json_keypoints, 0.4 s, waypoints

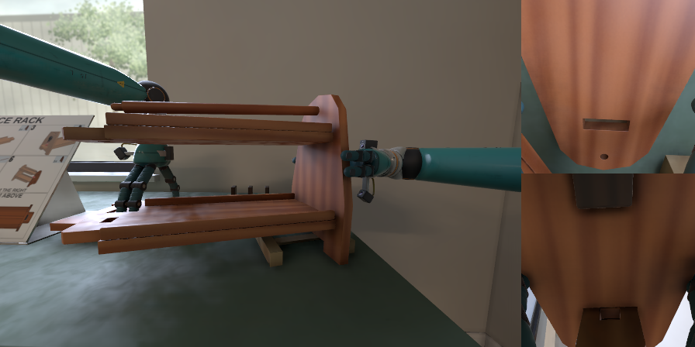R 488 -169 152, -12 99 2, -99 -12 0, 126, tips 0 -79 143, 12 83 141, -12 77 144. L 604 166 52, 0 0 -100, 98 -18 0, 126, tips 0 86 138, 12 -86 138, -12 -86 138. Base. Head -9 6. Camera 179 -13 162, 98 -15 -10, -15 -99 0
{"right": {"points": [502.9, -288.4, 148.7, 560.6, -160.3, 152.0, 415.6, -178.3, 151.4], "thumb": [0.0, -79.5, 142.5], "index": [11.5, 82.6, 141.1], "middle": [-11.5, 77.4, 144.3]}, "left": {"points": [603.8, 165.6, 172.0, 675.4, 152.5, 51.8, 531.8, 179.2, 52.1], "thumb": [0.0, 85.9, 137.9], "index": [11.5, -85.9, 138.3], "middle": [-11.5, -85.7, 138.4]}, "base": [0.0, 0.0, 0.000], "head": [-0.150, 0.100]}

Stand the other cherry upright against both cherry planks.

{"right": {"points": [503.9, -293.6, 142.8, 561.9, -165.7, 145.6, 416.9, -183.3, 145.8], "thumb": [0.0, -50.6, 150.5], "index": [11.5, 66.7, 147.3], "middle": [-11.5, 48.4, 152.2]}, "left": {"points": [604.8, 164.8, 152.3, 676.4, 151.9, 32.2, 532.7, 178.4, 32.5], "thumb": [0.0, 89.9, 135.9], "index": [11.5, -88.9, 137.3], "middle": [-11.5, -88.7, 137.4]}}
